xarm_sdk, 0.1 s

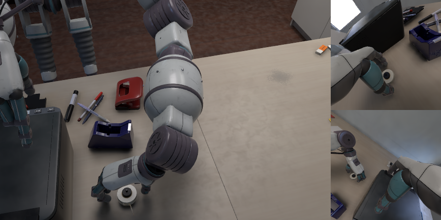R 689 7 303, 0 0 -100, 100 0 0, 83, tips 21 -14 152, 22 125 154, 8 54 93. L 779 170 34, 0 0 -100, 14 99 0, 79, tips 22 -9 154, 34 -108 155, 9 -108 154. Camera 1114 191 764, -62 16 -77, 24 97 1
right.set_servo_cartesian([688.7, 7.3, 302.7, 179.9, 0.2, 90.1])
right.set_gripper_position(594)
right.move_thumb(21.4, -13.8, 151.9)
right.move_index(22.0, 125.5, 154.1)
right.move_middle(8.4, 54.1, 92.7)
left.set_servo_cartesian([779.5, 169.9, 34.2, 179.9, 0.2, 172.2])
left.set_gripper_position(562)
left.move_thumb(21.8, -9.0, 153.5)
left.move_index(33.8, -108.5, 154.7)
left.move_middle(9.1, -107.7, 154.4)

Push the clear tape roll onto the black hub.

right.set_servo_cartesian([688.7, 7.5, 302.6, 179.9, 0.2, 90.1])
right.set_gripper_position(596)
right.move_thumb(21.3, -13.4, 152.0)
right.move_index(21.8, 129.6, 152.5)
right.move_middle(8.4, 54.1, 92.6)
left.set_servo_cartesian([780.4, 169.7, 24.2, 179.9, 0.1, 172.2])
left.set_gripper_position(526)
left.move_thumb(21.8, -12.0, 153.5)
left.move_index(33.8, -104.5, 154.7)
left.move_middle(9.1, -103.7, 154.4)
